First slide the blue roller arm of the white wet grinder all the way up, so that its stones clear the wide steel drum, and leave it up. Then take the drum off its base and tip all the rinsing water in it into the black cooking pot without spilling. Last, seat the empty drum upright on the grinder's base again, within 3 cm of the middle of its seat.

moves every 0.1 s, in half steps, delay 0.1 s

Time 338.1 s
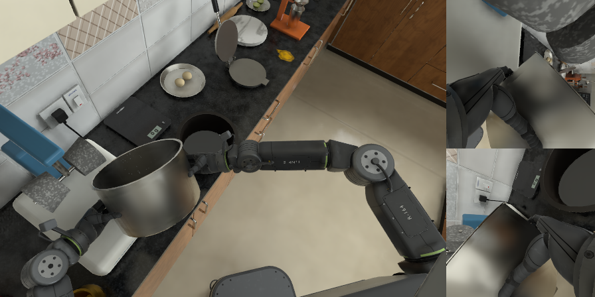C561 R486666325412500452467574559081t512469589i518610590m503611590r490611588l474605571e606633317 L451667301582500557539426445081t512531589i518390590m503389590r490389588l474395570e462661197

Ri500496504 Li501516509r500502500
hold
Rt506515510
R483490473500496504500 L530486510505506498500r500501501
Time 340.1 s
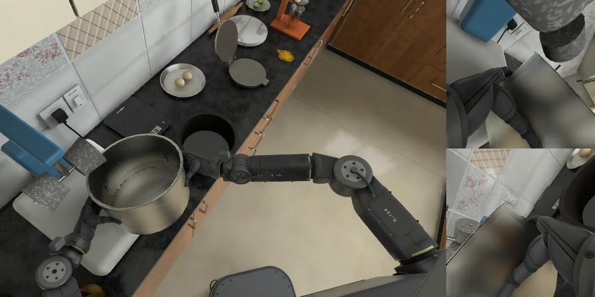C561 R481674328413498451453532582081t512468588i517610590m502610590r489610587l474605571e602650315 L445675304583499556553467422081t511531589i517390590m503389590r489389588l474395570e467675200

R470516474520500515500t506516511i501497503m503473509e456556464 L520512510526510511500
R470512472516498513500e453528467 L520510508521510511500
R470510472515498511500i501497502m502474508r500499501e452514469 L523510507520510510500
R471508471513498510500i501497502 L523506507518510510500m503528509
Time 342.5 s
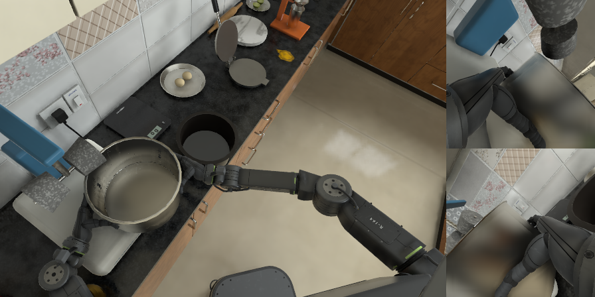C561 R477682328413497451451503587081t517468588i518610590m504610591r489611587l474605571e595664308 L440682305583497556556496417081t516531589i517390590m503389590r489389588l474395570e471686208

hold
Rt494519511m500478508 Lt497490507i500514508
R477496471
Rm500479509
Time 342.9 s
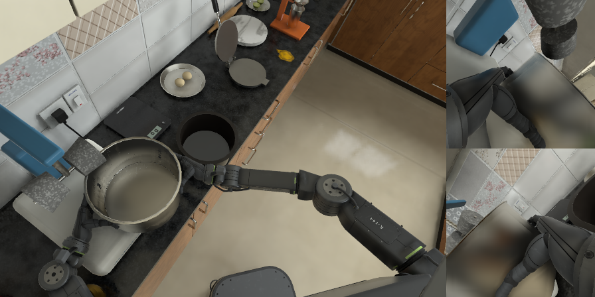C561 R477682328413497451451504587081t516468588i517610590m503610591r489611587l474605571e595664308 L440682305583497556556496417081t516531589i517390590m503389590r489389587l474395570e471686208

Lt497491507
hold
Li501514508
Lt496491506
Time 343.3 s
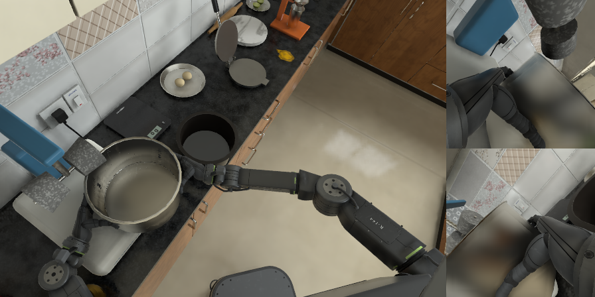C561 R477682328413497451451504587081t516468588i517610590m503610591r489611587l474605571e595664308 L440682305583497556556496417081t515531589i517390590m503389590r489389587l474395570e471686208

Rm500479508
Lr501500501
Rt494519512 Lt496490506
Lt495490506
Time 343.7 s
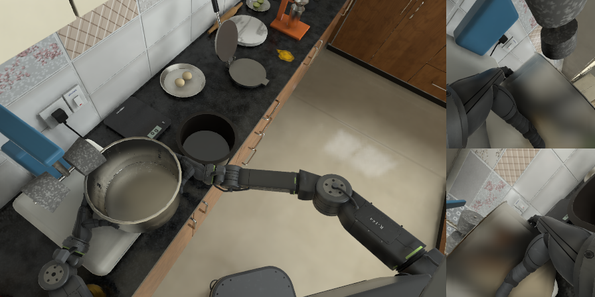C561 R477681328413497451451504587081t516468588i517610590m503610591r489611587l474605571e595664308 L440682305583497556556496417081t515531589i517390590m503389590r489389587l474395570e471686208

hold
Rt493519511 Lm502526510r500501501
Rm500480508
hold
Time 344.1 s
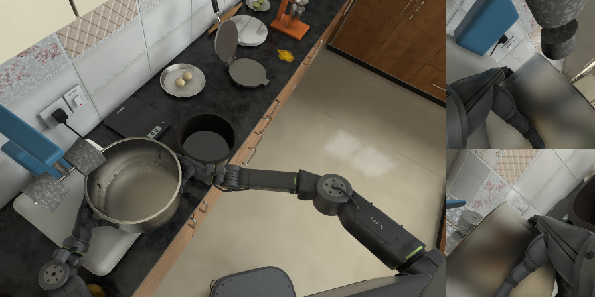C561 R477681328413497451451504587081t515468588i517610590m503610591r489611587l474605571e595664308 L440681305583497556556496417081t515531589i517390590m503389590r490389588l474395570e471686208

R481496473t493520512 L526498504t496491506
R486498477 L522498500
R492498482e489514489 L514498497i501514507
R502498486 L506498492
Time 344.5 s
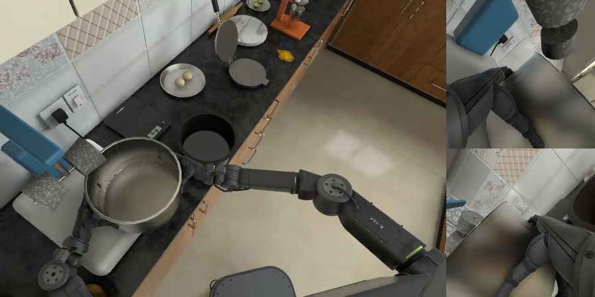C561 R477681328413497451450504587081t515468588i517610590m503610591r489611587l474605571e595664308 L440682305583497555555496417081t514531589i518390590m503389590r490389588l474395570e471686208

R514498493i500497501 L495498485504508502500m502525509r499501500
R530494502502500501500m501481507 L486494477t499495504i500510506r500500499
R538480507508500497500t496516509i501501499 L484486461506502507500i500506504m501520506
R538456507517500490500t499511507m500490503 L492472440509496515500t502502499i500501501m500514503
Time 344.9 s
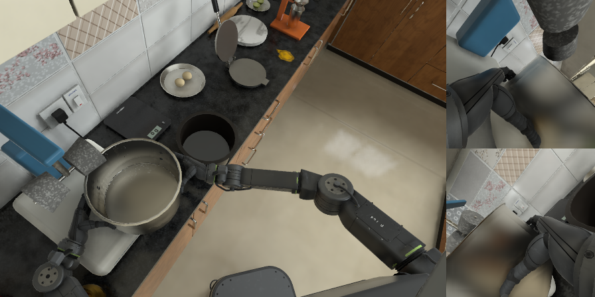C561 R479682328413497450450504586081t510475593i517607591m503602595r489611587l474605571e598666309 L438682303584497554554497416081t511524593i519400595m505399596r489390588l474395570e470685209

R536436506527500483500t501504502i500503499m500498501 L503456425512488522500t502507495i499492496m500507501
R536432508533500477500t503492496m500508497 L513440417515486532500t502507495i499489494m499500500e532506429
R538444514537500474500t503485491m500515494 L520424422515488537500t501505496i499490494m499493499e528500434
R539462521538500470500t503486491m500515494 L528412438513496542500m499482494e514488450
